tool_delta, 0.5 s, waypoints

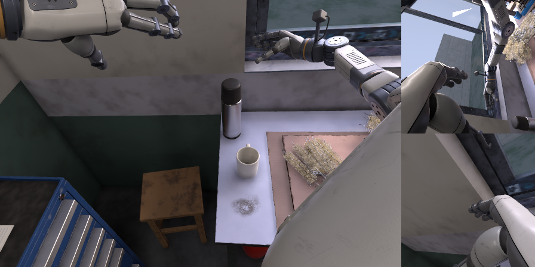R 133 438 723, -95 31 8, 8 -1 100, 96, tips 15 -12 123, 21 106 124, 4 106 125, -13 107 122, -28 104 102. L -107 174 322, 22 76 61, -95 32 -6, 96, tips 15 12 123, 21 -106 124, 4 -106 125, -13 -107 122, -28 -104 102. Camera 830, -7 74 66, 100 10 0

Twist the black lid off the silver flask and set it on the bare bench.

R388499537t500500500i500500500r500500500 L567538590i500500500m500500500
